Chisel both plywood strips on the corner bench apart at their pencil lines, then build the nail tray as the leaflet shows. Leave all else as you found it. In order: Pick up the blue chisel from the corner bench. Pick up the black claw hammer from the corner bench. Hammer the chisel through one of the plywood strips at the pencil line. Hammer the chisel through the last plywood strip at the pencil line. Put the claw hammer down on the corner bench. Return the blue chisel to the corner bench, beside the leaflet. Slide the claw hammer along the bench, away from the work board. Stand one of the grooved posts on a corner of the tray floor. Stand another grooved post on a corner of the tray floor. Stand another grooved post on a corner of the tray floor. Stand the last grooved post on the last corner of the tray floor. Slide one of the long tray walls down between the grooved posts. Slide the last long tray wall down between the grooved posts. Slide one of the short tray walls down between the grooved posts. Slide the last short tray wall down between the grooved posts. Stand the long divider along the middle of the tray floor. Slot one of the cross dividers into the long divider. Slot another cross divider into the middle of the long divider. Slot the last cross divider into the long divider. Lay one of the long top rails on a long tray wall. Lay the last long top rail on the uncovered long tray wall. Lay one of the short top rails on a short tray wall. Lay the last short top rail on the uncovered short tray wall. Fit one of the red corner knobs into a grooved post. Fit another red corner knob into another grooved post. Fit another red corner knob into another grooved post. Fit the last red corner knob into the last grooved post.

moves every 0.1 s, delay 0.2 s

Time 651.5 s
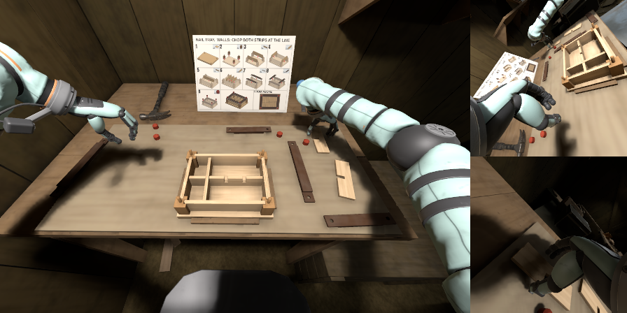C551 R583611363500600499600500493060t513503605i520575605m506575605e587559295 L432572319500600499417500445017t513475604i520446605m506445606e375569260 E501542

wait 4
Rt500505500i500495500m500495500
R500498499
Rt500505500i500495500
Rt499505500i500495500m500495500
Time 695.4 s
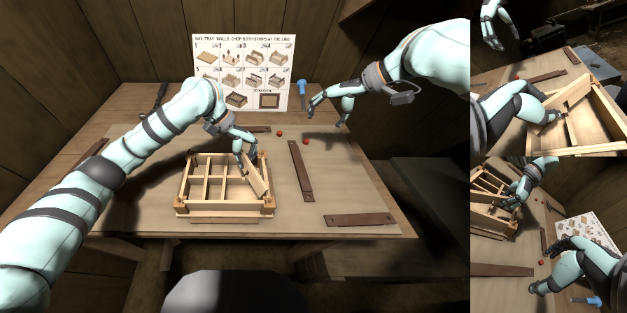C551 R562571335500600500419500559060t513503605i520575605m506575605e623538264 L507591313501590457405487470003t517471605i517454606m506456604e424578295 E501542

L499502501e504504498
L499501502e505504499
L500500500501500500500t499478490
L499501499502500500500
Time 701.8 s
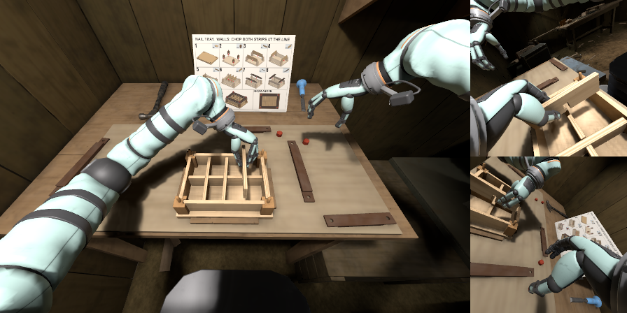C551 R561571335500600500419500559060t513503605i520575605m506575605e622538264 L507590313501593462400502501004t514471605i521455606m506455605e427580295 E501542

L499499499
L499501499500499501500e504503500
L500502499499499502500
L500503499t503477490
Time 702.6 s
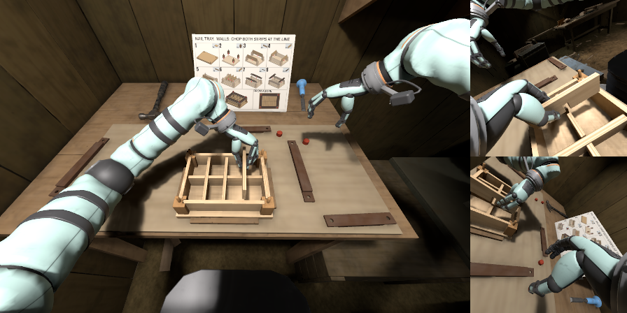C551 R561571335500600500419500559060t513503605i520575605m506575605e622538264 L507593314500592462400500500004t514471605i521455606m506454605e429582295 E501542

L499500499
L498500498502500500500
L498501498502500500500
L499501498502500500500
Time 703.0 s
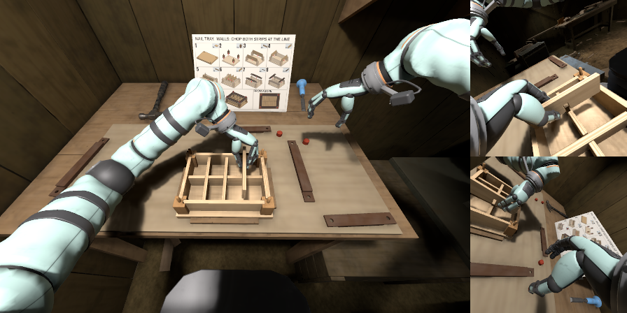C551 R561571335500600500419500559060t513503605i520575605m506575605e622538264 L507593314500593464400500500004t514471605i521455606m506454605e428582295 E501542

L501502498502500500500
L500502498
L498501499
L498501499
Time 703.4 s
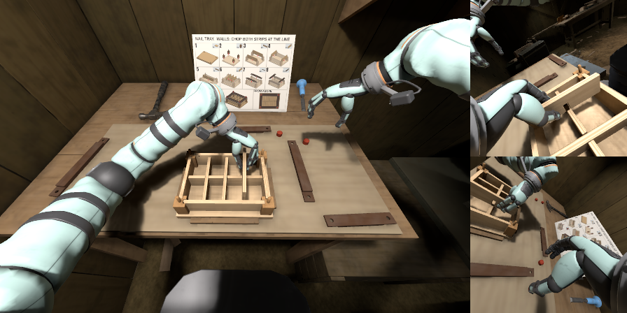C551 R561571335500600500419500559060t513503605i520575605m506575605e622538264 L507595313500594466400500500004t514471605i521455606m506454605e428583294 E501542

L499502499
hold
hold
hold
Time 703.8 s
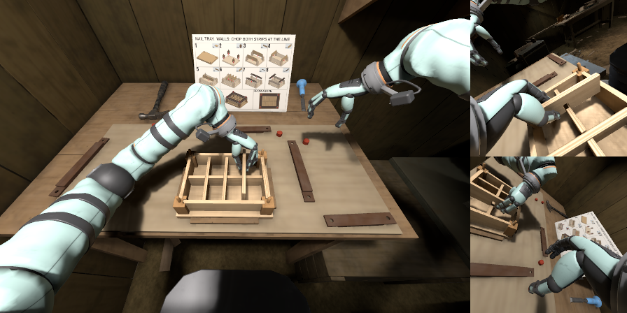C551 R561571335500600500419500559060t513503605i520575605m506575605e622538264 L507596314500594466400500500004t514471605i521455606m506454605e428584294 E501542

L499500498
L499502498500498500500
L499503498500497500500
L499504498
L499504499
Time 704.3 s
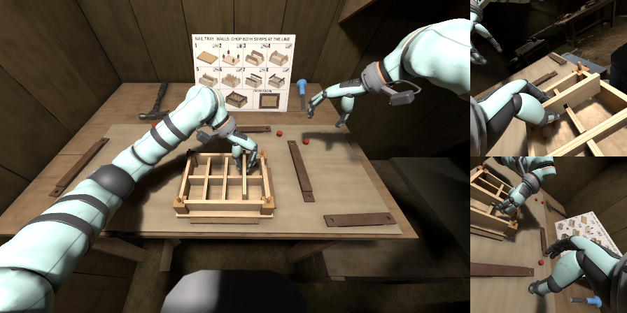C551 R561571335500600500419500559060t513503605i520575605m506575605e622538264 L507597313500594466400500498004t514471605i521455606m506454605e428585293 E501542

L499504499
L498503499
L499502500
L500501500
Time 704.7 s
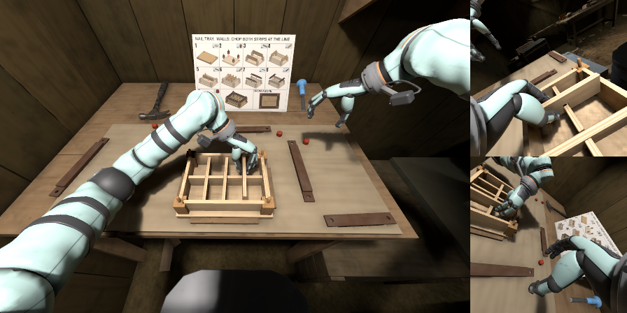C551 R561571335500600500419500559060t513503605i520575605m506575605e622538264 L507600313500594466400500498004t514471605i521455606m506454605e427587292 E501542

L501501498
hold
L499500498
L497500498
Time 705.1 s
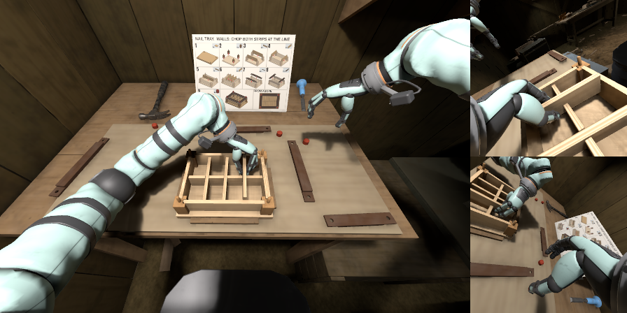C551 R561571335500600500419500559060t513503605i520575605m506575605e622538264 L508601313500594466400500498004t513471605i521455606m506454605e428587292 E501542

L497501499
L498501499
L500502499
L500503499
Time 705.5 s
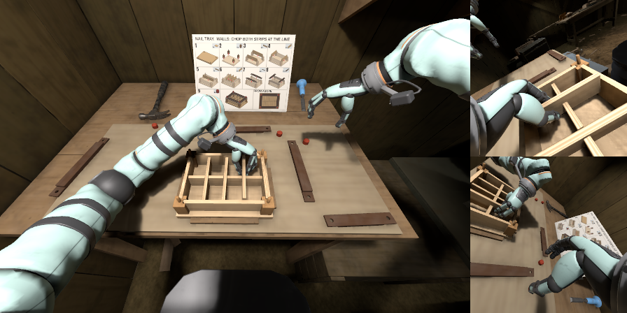C551 R561571335500600500419500559060t513503605i520575605m506575605e622538264 L507602313500594466400500498004t514471605i521455606m506454605e427588292 E501542

L499503499
L499502499
L499503499
L499503499
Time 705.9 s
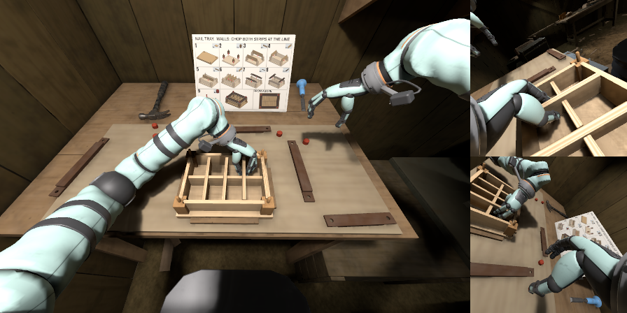C551 R561571335500600500419500559060t513503605i520575605m506575605e622538264 L507603313500594466400500498004t513471605i521455606m506454605e428589291 E501542

L499503499
L499503499
hold
L499501499
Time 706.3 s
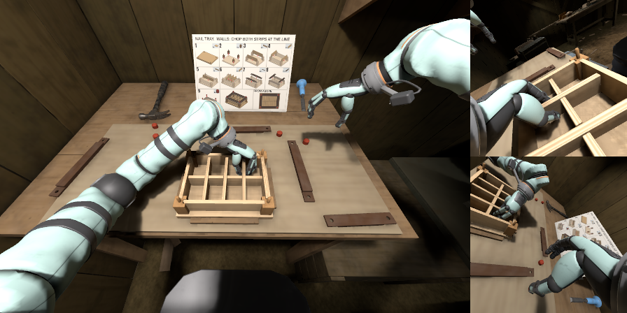C551 R561571335500600500419500559060t513503605i520575605m506575605e622538264 L507605313501594466400500498003t514471605i521455606m506454605e428590290 E501542

hold
hold
L499499499
hold
hold
L499499499t502477491
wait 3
L499499499
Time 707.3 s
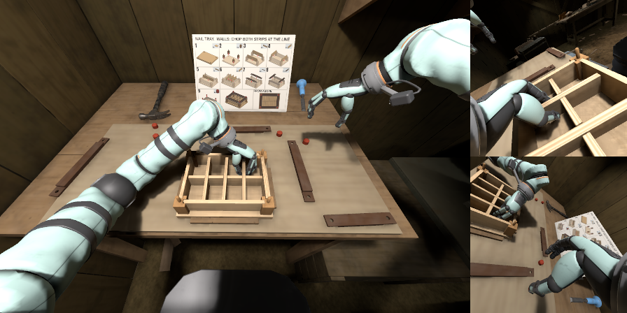C551 R562571335500600500419500559060t513503605i520575605m506575605e622538264 L507605313500594466400500498004t513471605i521455606m506454605e428590291 E501542

Lt502482493i497508497m499506497
Lt501494498i499503499m500502499
Lt500501500i500499500m500499500
Lt500501500
Lt500501500i500496501m500498500
Lt500501500m500497500
Lt500504499i500492500m500494500
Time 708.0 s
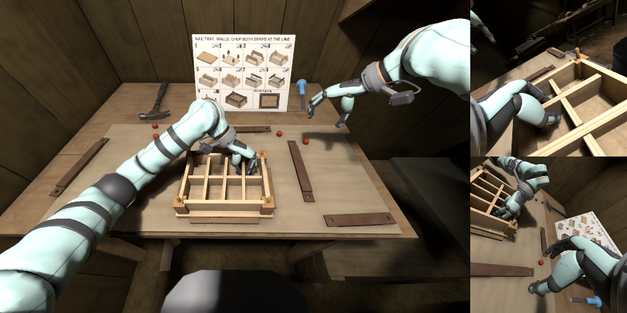C551 R561571335500600500419500559060t513503605i520575605m506575605e622538264 L507605313500594466400500498007t513474605i521455606m506453605e428590291 E501542

Lt500505499i500488498m500494500
Lt500503499i499494498
Lt500499500i500495499
Li500499500
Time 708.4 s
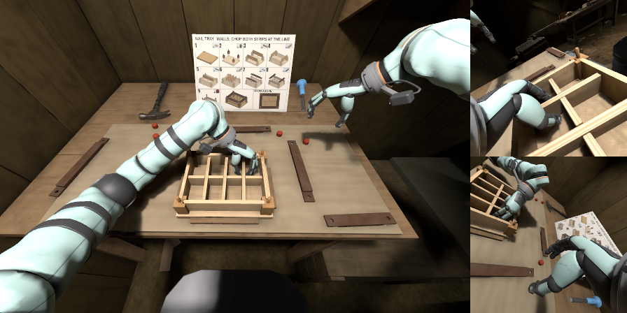C551 R561571335500600500419500559060t513503605i520575605m506575605e622538264 L507605313500594466400500498017t513477604i520447606m506447605e428590290 E501542

hold
L499498499i500501500
L499496499
L499492499
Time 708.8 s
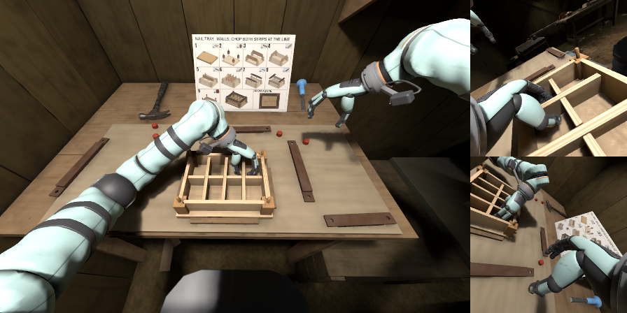C551 R562571335500600500419500559060t513503605i520575605m506575605e622538264 L507605313500594466400500498017t513476605i520445605m506446605e428590290 E501542

L499483499
L499475499
L499471499
L499472499
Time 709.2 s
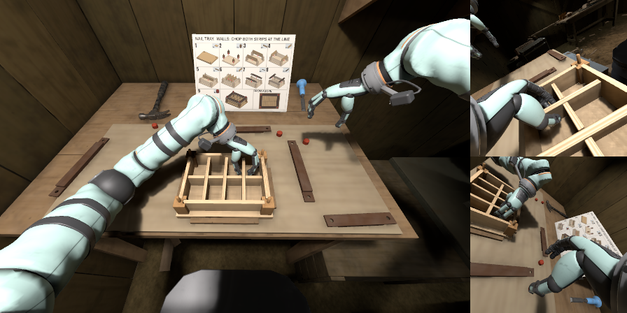C551 R561571335500600500419500559060t513503605i520575605m506575605e622538264 L507599313500594467400500498017t513476605i520446605m506446605e427585293 E501542

L499479499
L499487499
L499493499
hold
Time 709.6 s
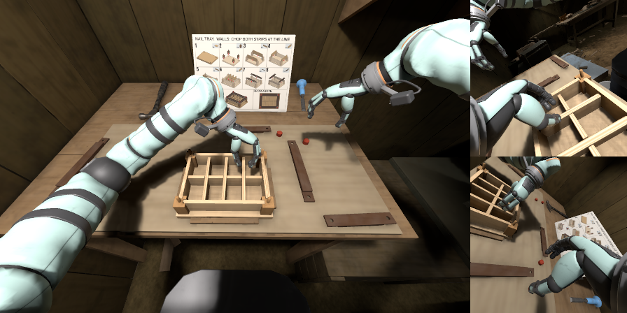C551 R561571335500600500419500559060t513503605i520575605m506575605e622538264 L507590313500594466400500498017t513476605i520446605m506446605e427579296 E501542

hold
Li500499500
Lt500504501i500495502m500498501
Lt500514502i500483503m500489502
Lt500526501i499474501m499478502
Lt500530498i498474498m498474501
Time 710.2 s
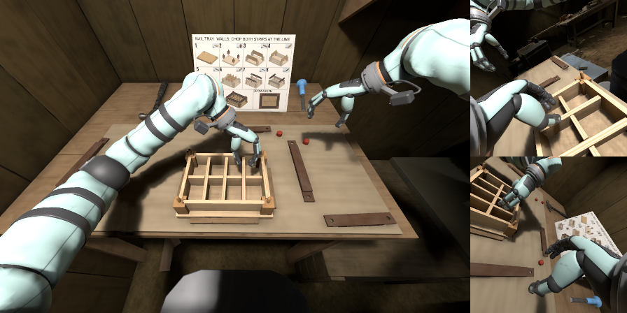C551 R561571335500600500419500559060t513503605i520575605m506575605e622538264 L507590313500594466400500498021t513477605i520443606m506445606e427579296 E501542

Lt500523497i498480496m498475499
Li498489497m498483498
Lm499491498
hold
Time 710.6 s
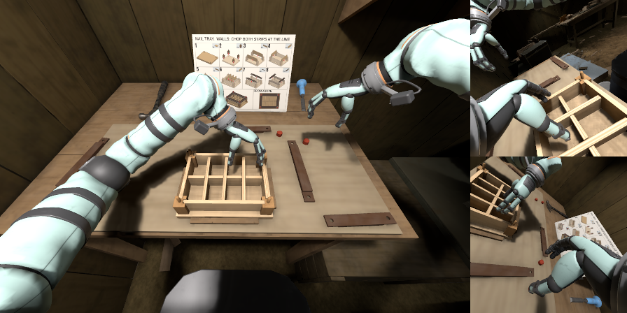C551 R561571335500600500419500559060t513503605i520575605m506575605e622538264 L507590313500594466400500498081t513508604i518412605m504414607e427579296 E501542

L498498498500499500500t500494501i500503501m500502499
L495498499500497500500t500488501i500509501m500508500
L489497500500494501500t500485501i500512501m500512500
L481495501500489502500t500488500i500512500m500512500e483501495
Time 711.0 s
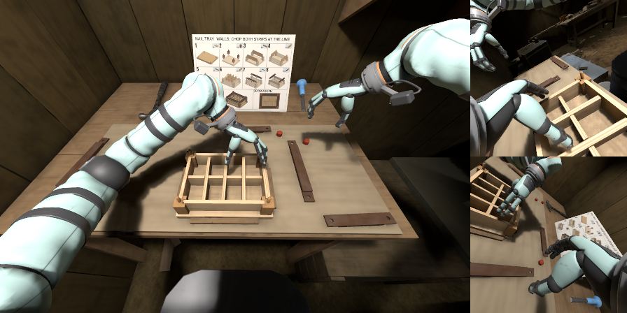C551 R561571335500600500419500559060t513503605i520575605m506575605e622538264 L506589313501594466400500496078t513505604i518415605m503414605e426579295 E501542

L474494502501485502500t500491500i500510500m500512500
L470494502501483503500i500504500m500505500
L468493502500482503500i500504500m500505500
L468493502499482503500t500498500i500499500m500501500
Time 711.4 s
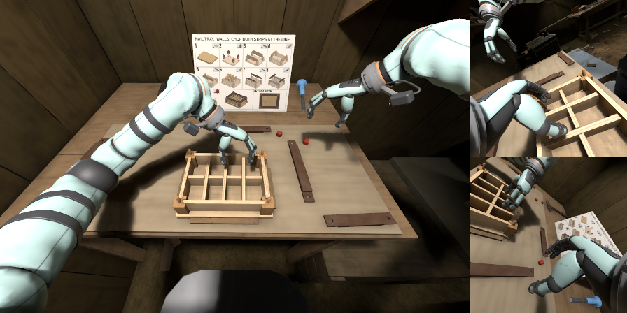C551 R561571335500600500419500559060t513503605i520575605m506575605e622538264 L498588314504595468402497478053t513492605i518427606m503427605e415579292 E501542

L469493503500482504500t500493500i500502500m500502500
L469494503500482504500t500499500m500502500e474493488
L469494502500481503500t500497500i500502500
L469493502500481503500t500503500i500502500m500502500
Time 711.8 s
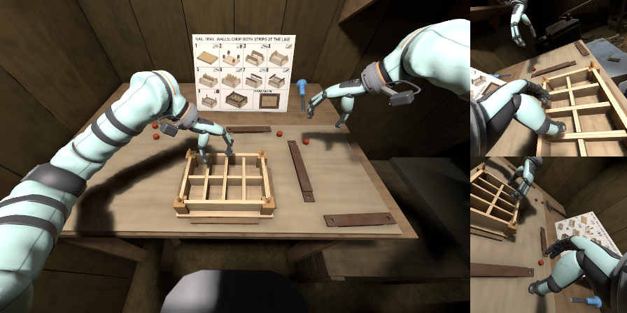C551 R562571335500600500419500559060t513503605i520575605m506575605e623538264 L483585316509595470415492449046t513487605i517429606m503429605e402575287 E501542

L469493503500482504500
L469494503500482504500
L469495502500482503500e480490484
L469498502500482503500
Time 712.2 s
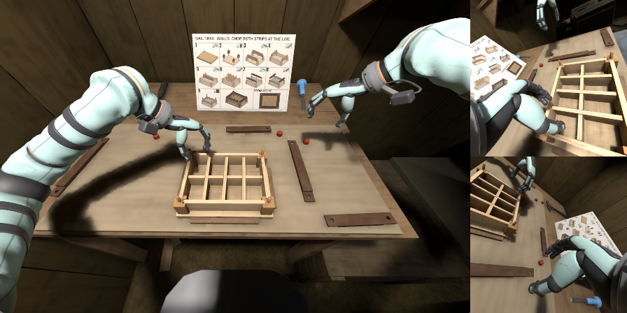C551 R562571335500600500419500559060t513503605i520575605m506575605e623538264 L470583318513596473433488426046t513490605i517431606m503431605e390569280 E501542

L470501502500482504500
L470503502500481504500
L469505502500481503500
L469506502500482503500
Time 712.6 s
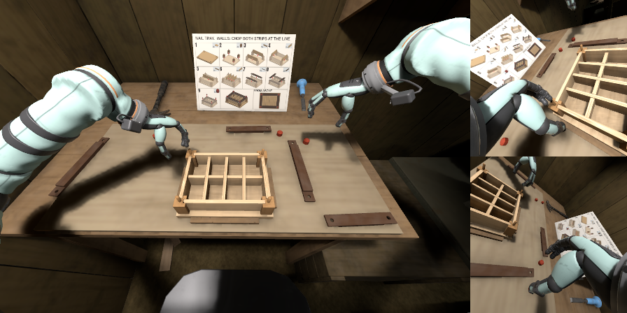C551 R562571335500600500419500559060t513503605i520575605m506575605e623538264 L458583319515596477454486412046t513490605i517431606m503431605e381565271 E501542

L470506502500482504500e488494483
L470506503500481504500e490494484
L470505503500481504500e491492485
L470505502500482504500
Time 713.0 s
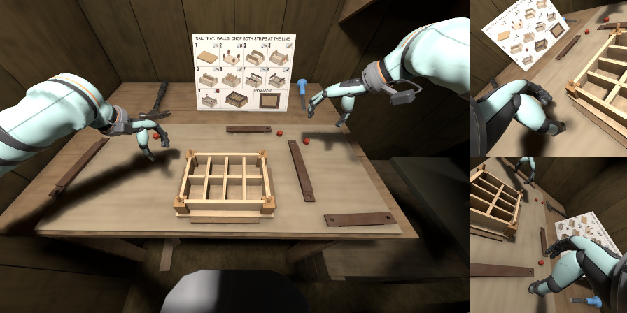C551 R562571335500600500419500559060t513503605i520575605m506575605e623538264 L445587321516597481481484403046t513490605i517431606m503431605e375561263 E501542

L470506502500482504500
L470506502501481504500
L470506502501481504500
L470505502500482504500
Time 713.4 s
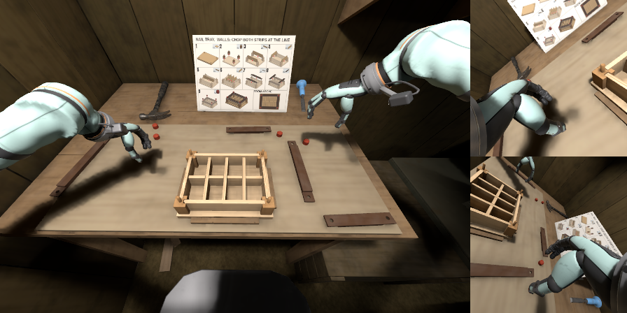C551 R562571335500600500419500559060t513503605i520575605m506575605e623538264 L431590323516598486510484402046t513490605i517431606m503431605e371557256 E501542

L470505502500482504500
L470505502500481503500
L470505502501481503500
L470506502501481504500
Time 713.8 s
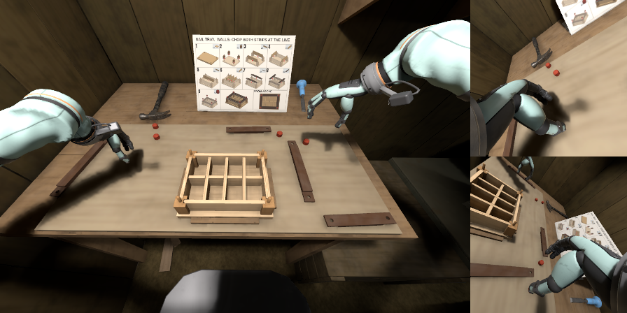C551 R562571335500600500419500559060t513503605i520575605m506575605e623538264 L416593325514599491542486410046t513490605i517431606m503431605e369553252 E501542

L470506502500481504500
L470505502500482504500e501503502
L470505503500482504500
L471506503500481504500
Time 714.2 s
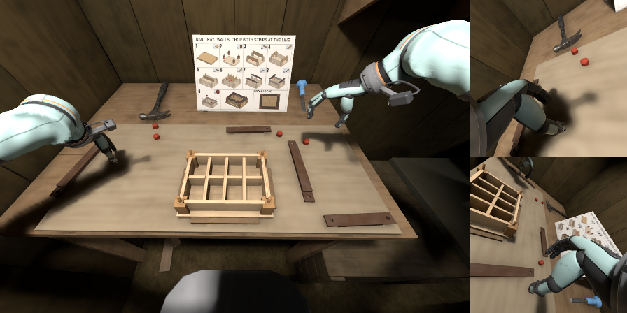C551 R562571335500600500419500559060t513503605i520575605m506575605e623538264 L403596327511599495566489426046t513490605i517431606m503431605e369551250 E501542

L471505502500481504500
L471506502500482504500
L471505502501482504500
L471505502501482504500
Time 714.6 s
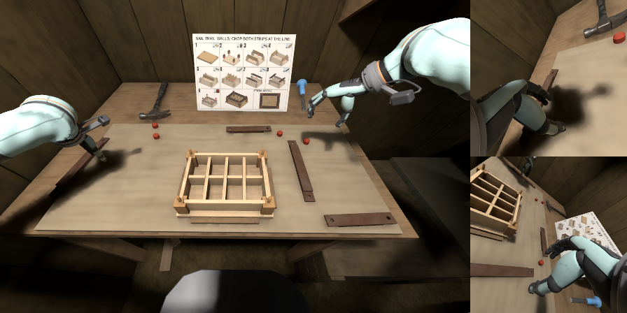C551 R562571335500600500419500559060t513503605i520575605m506575605e623538264 L391599328508600497583492445046t513490605i517431606m503431605e369552251 E501542

L471506502500481504500
L472506503500482504500
L474505503500484503500
L480503501500488503500
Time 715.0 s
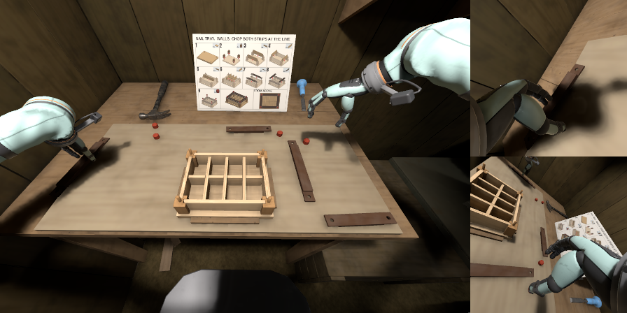C551 R562571335500600500419500559060t513503605i520575605m506575605e623538264 L378602330503600499595497470046t513490605i517431606m503431605e370554254 E501542

L488501500501492502500
L495499499501496501500
hold
L501498499
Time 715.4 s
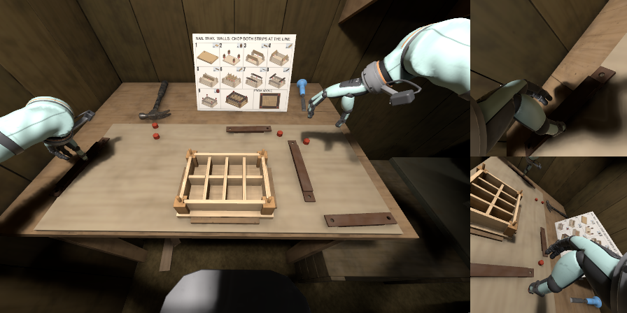C551 R562571335500600500419500559060t513503605i520575605m506575605e623538264 L370604331500600500599500487046t513490605i517431606m503431605e371555255 E501542

hold
hold
hold
hold
